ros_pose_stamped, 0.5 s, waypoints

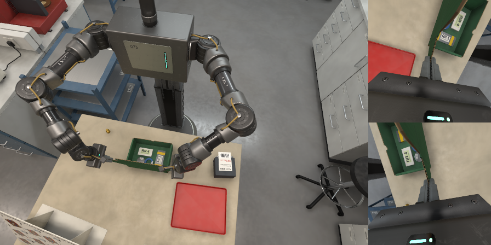R 565 -156 1063, -11 30 -95, 99 3 -11, 2. L 549 182 1064, -6 -31 -95, -98 -15 11, 2. Base. Camera 755 279 2036, -44 -8 -89, -19 98 0
right_pose: {position: {x: 0.5649, y: -0.1557, z: 1.0627}, orientation: {x: -0.693, y: -0.702, z: -0.070, w: 0.149}}
right_gripper: {position: 0.0023}
left_pose: {position: {x: 0.5487, y: 0.1822, z: 1.0644}, orientation: {x: 0.754, y: -0.637, z: 0.081, w: 0.139}}
left_gripper: {position: 0.0023}
base: {forward: 0.0000, left: 0.0000, turn_left: 0.000}

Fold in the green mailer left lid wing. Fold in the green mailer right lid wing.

right_pose: {position: {x: 0.5529, y: -0.1545, z: 1.0651}, orientation: {x: -0.760, y: -0.632, z: -0.081, w: 0.127}}
right_gripper: {position: 0.0044}
left_pose: {position: {x: 0.5385, y: 0.1796, z: 1.0646}, orientation: {x: 0.810, y: -0.569, z: 0.087, w: 0.115}}
left_gripper: {position: 0.0044}
